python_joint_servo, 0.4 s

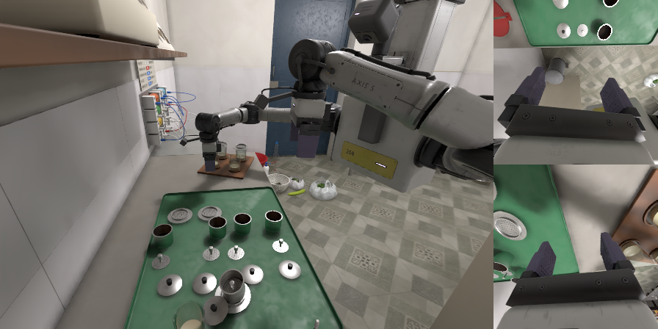R joints 82 59 -79 95 -94 95 -125, 541 -374 925, 0 0 -100, -33 -94 0, 76. L joints 110 25 -80 96 111 -106 45, 475 71 1153, 0 0 -100, -52 -86 0, 94. Torso joints 242. Base. Camera 825 437 1329, -44 -79 -43, -88 48 2
right.servo_j([1.428, 1.023, -1.377, 1.657, -1.638, 1.652, -2.178])
right.gripper.move(0.076)
left.servo_j([1.922, 0.434, -1.397, 1.674, 1.934, -1.848, 0.778])
left.gripper.move(0.094)
torso.move(0.242)
base.move(0.000, 0.000, 0.000)

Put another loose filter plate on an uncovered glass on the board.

right.servo_j([1.429, 0.751, -1.394, 1.353, -1.692, 1.625, -2.214])
